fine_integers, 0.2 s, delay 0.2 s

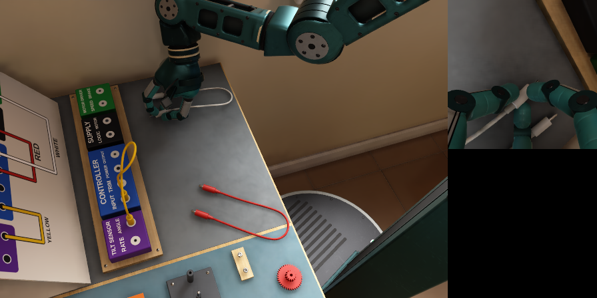R 451 245 28, 19 32 -93, 98 -1 19, 11, tips 0 -13 152, 12 7 152, -12 7 152. Base. Camera -5 544 757, 35 -39 -85, -68 -73 6
45128,24540,2828,-20915,-21435,-5606,1067,0,-1272,15177,1225,708,15189,-1215,701,15201,0,0,0

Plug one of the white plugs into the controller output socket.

45064,24506,4181,-20919,-21432,-5606,0,0,28,14577,-374,-192,14289,485,-299,14201,22,-1,-4
